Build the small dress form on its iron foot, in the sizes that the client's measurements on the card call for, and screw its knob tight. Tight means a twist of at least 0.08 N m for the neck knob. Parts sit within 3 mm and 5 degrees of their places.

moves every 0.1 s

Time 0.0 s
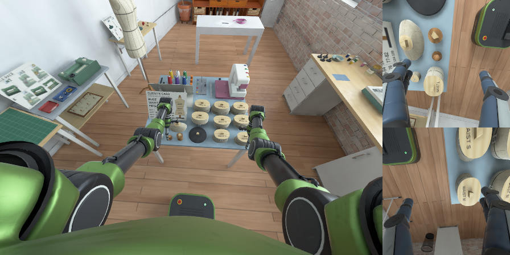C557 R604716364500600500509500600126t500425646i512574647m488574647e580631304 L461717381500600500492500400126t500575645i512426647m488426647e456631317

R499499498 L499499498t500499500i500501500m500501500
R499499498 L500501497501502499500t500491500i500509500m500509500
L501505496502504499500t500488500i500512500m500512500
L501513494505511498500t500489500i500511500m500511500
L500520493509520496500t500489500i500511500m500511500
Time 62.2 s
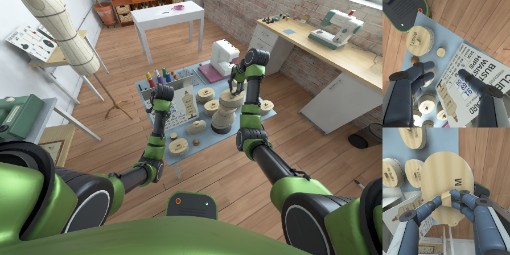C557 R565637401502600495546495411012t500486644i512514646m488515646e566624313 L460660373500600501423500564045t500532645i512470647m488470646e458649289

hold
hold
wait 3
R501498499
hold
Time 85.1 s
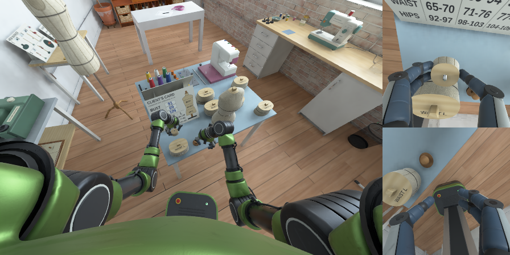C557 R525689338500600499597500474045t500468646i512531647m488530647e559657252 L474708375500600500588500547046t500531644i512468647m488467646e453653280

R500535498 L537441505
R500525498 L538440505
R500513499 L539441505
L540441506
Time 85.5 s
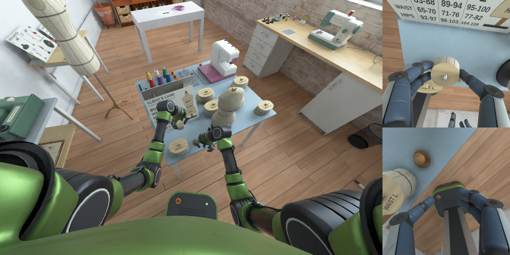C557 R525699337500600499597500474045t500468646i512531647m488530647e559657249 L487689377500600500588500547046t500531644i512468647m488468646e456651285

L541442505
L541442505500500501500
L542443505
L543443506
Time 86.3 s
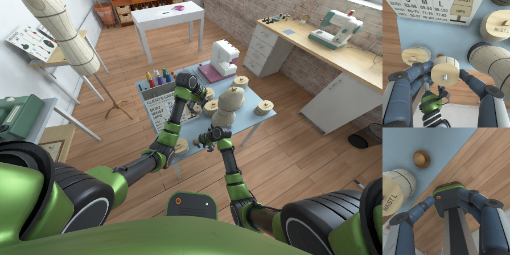C557 R525699337500600500597500474045t500468646i512531647m488530647e559657249 L515651382498600500588501547046t500531644i512468646m488468646e472639304

L546445506500500500500
L547447506
L549448506500500501500
L550450506
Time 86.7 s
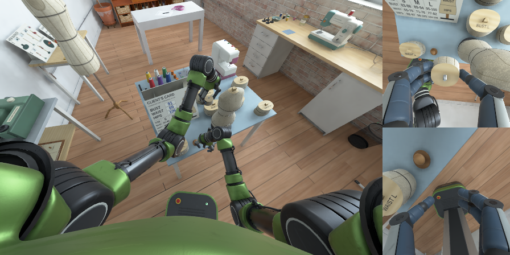C557 R525699337500600500597500474045t500468646i512531647m488530647e559657249 L530634384498600500588502547046t500531644i512468646m488468646e483627313

L553453507
L554457507
L554466507
L551475506
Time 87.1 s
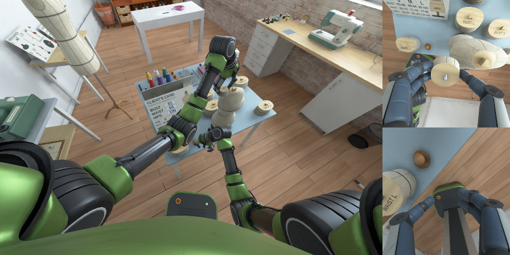C557 R525699337500600500597500474045t500468646i512531647m488530647e559657249 L548620387497600499588503547045t500531644i512468646m488468646e495611319

L540487505
L528495503
L514499501
hold
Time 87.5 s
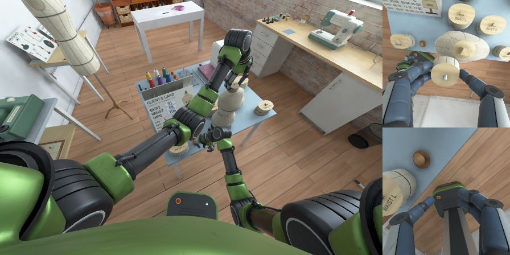C557 R524699337500600500597500474045t500468646i512531647m488530647e558657249 L560617389497600499588503547045t500531644i512468646m488468646e501603320

hold
hold
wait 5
L498499499
R498500500
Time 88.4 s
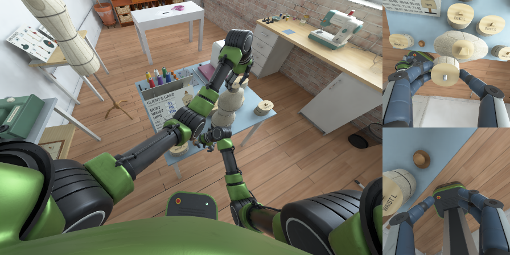C557 R525699337500600500597500474045t500468646i512531647m488530647e559657249 L560617389497600500588502547045t500531644i512468646m488468646e501603320

hold
hold
R499499499
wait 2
L501498504
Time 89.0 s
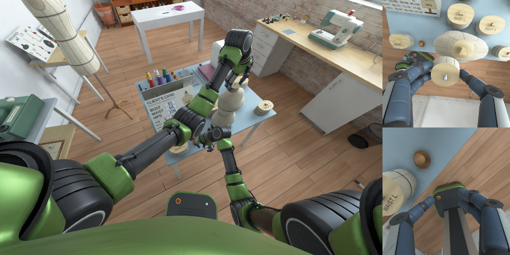C557 R524699337500600500597500474045t500468646i512531647m488530647e559657249 L560617389497600500588502547045t500531644i512468646m488468646e501603320

L504498512
L510502523
L513508531499500500500
L512511529
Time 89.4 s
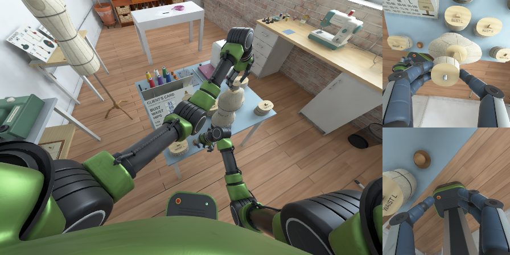C557 R524699337500600500597500474045t500468646i512531647m488530647e559657249 L563618395497600499588503547045t500531644i512468646m488468646e502596323

L508511522500500499500
hold
L501502504t500472491
L499500500
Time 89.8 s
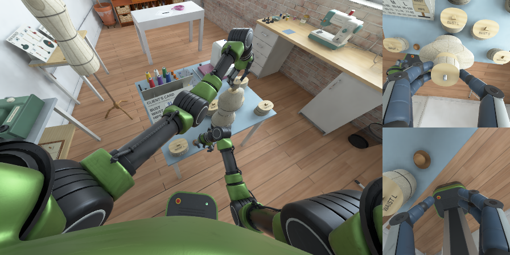C557 R524699337500600500597500474045t500468646i512531647m488530647e558657249 L565621401498600499588503547045t500531644i512468646m488468646e503588325

hold
hold
hold
L499503499
L499507499500500499500
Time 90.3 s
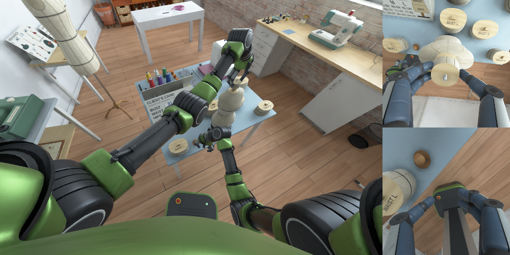C557 R524699337500600500597500474045t500468646i512531647m488530647e559657249 L566621401498600499588502547045t500531644i512468646m488468646e503589325

L499510498
L499511498
L499511498
L499511499
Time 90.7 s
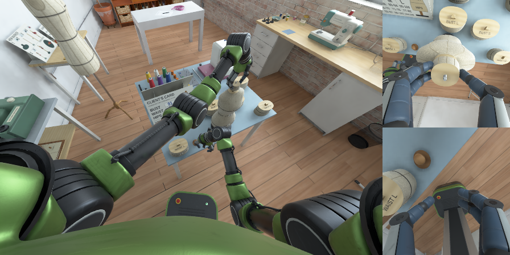C557 R524699337500600500597500474045t500468646i512531647m488530647e559657249 L566625401499600499588502547045t500531644i512468646m488468646e502591325

L499511499
L498510499
L498508498
L498506498
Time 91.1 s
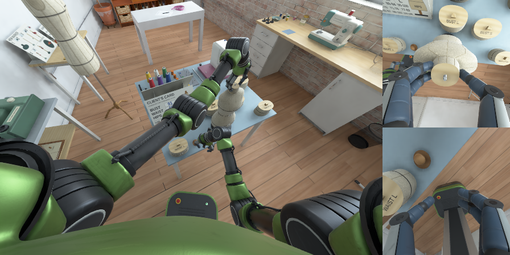C557 R524699337500600500597500474045t500468646i512531647m488530647e559657249 L566629401499600499588502547045t500531644i512468646m488468646e502592325

L499503498500500500500
hold
hold
hold
Lt500479495i500519495m500519495
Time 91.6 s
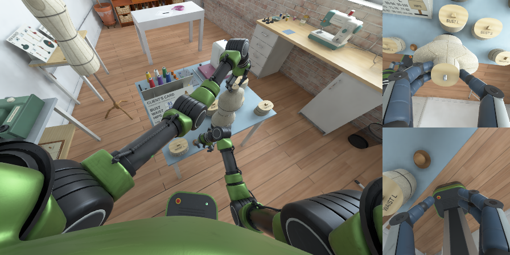C557 R524699337500600500597500474045t500468646i512531647m488530647e559657249 L566629401499600499588502547046t500531645i512468646m488468646e502593325

Lt500493499i500507499m500507499
Lt500501500i500499500m500499500
Lt500502500i500498500m500498500
Lt500503500i500497500m500497500
Lt500503500i500496500m500496500
Lt500507500i500493500m500493500
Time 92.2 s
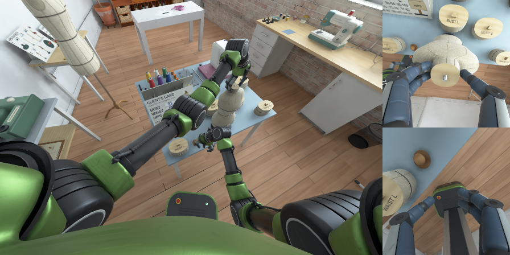C557 R524699337500600500597500474045t500468646i512531647m488530647e559657249 L566630401498600499588502547054t500535645i512464647m488464646e502593325

Lm500495500
Lt500505501i500497500m500497500
hold
R500499499 L498498499t500504500i500497500m500497500
R505497500 L498494499t500506500i500495500m500495500
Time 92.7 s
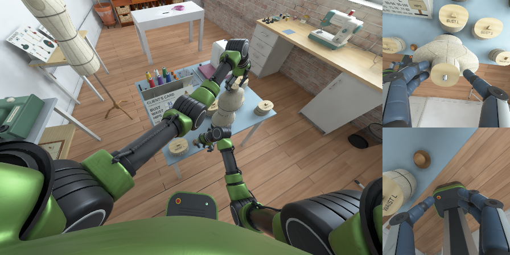C557 R524699337500600500597500474045t500468646i512531647m488530647e559657249 L566630401498600499588502547066t500542645i512459647m488459646e502593325

R512494501500502500500 L499489499t500505500i500495500m500495500
R525488502500505500500 L499484499
R537482504500509500500 L499479498t500495500i500505500m500505500
R549476506500514500500 L498471496500501500500t500488500i500512500m500512500
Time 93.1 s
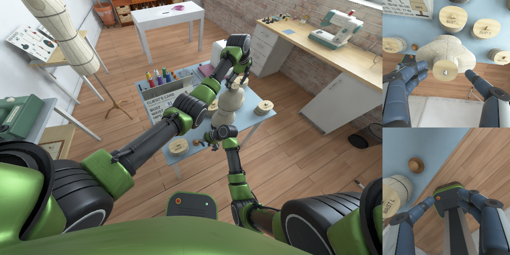C557 R533695338500600500595500468045t500468646i512531647m488530647e559657249 L566625401499600499588502547069t500544645i512458647m488457646e502591325

R557473507500519499500 L497463494500502500500t500488500i500512500m500512500
R562471507500521499500 L493464485500504500500t500497500i500502500m500502500
R563470507500522499500 L487471475500506500500t500488498i500509499m500510499
R559472506500519499500 L479488462499509500500t500498500i500502500m500502500
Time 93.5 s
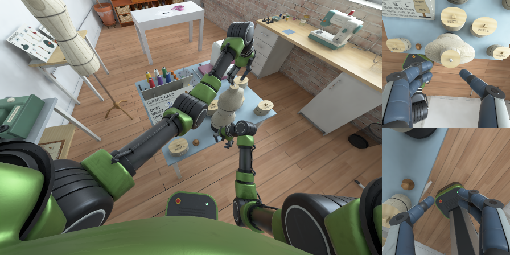C557 R554686341499600500584500446045t500468646i512531647m488530647e560657249 L563614396499600499591501542047t500532645i512467646m488468646e502591325

R553475506500516499500 L472504454499511500500t500487497i500511498m500511498
R540481505500511499500 L467522450499514500500t500500501i500500501m500500501
R527486503 L465534451499516500500t500502501i500500501
R514492501500503499500 L465544455499517500500i500497501m500497501
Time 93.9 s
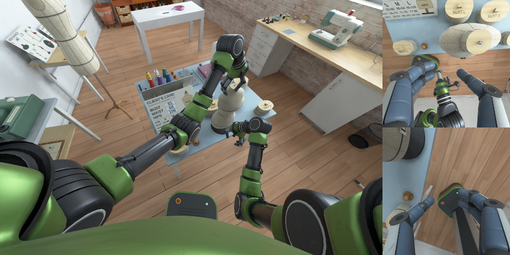C557 R567680343499600500577500437045t500468646i512531647m488530647e562657253 L553621381499600499596501528043t500530645i512470647m488470647e497610318

R506495500 L466549459499518501500i500499500
L466554464499519501500
L467557468499520500500
L467559472499521500500
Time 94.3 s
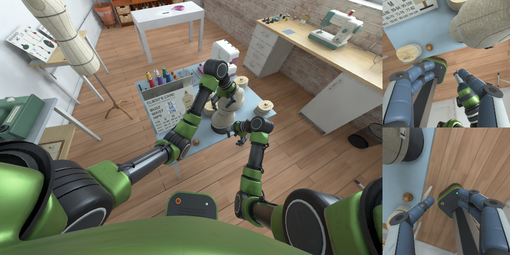C557 R568679343500600500577500436045t500468646i512531647m488530647e563656254 L543639369499600500600501506045t500532646i512470647m488469647e488628309

L468560475499521500500
L469561479499521500500
L469562482499521500500
L470563485500521499500
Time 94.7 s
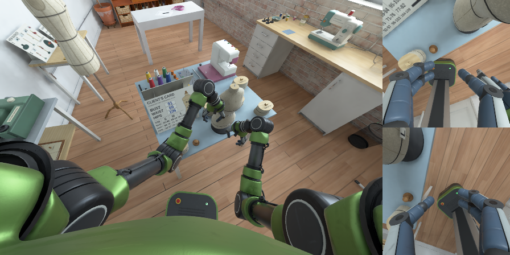C557 R568679343500600500577500436045t500468646i512531647m488530647e563656254 L533659363499600499598501481045t500532646i512470647m488469647e478639300

L470564487500520499500
L471565490500520499500
L472565492500519500500
L473566495500518500500
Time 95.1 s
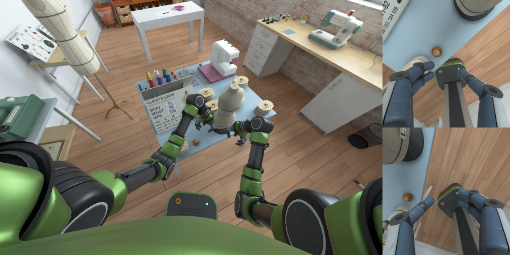C557 R568679343500600500577500436045t500468646i512531647m488530647e563656254 L524681360499600500591501460045t500532646i512470647m488469647e471645293

L474566497500517500500
L476566500500516500500
L477566501500515500500
L480562502500513499500
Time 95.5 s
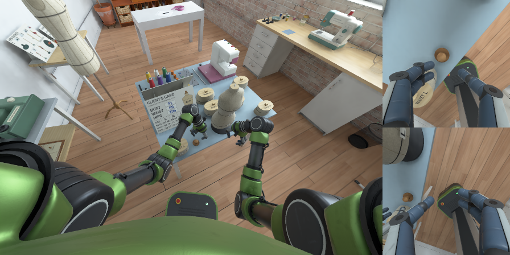C557 R568679343500600500577500436045t500468646i512531647m488530647e563656254 L516704360499600499582500443045t500532646i512470647m488469647e467647291

L484555502500510499500
L489542502501507500500
L494529501501505500500
L497516500
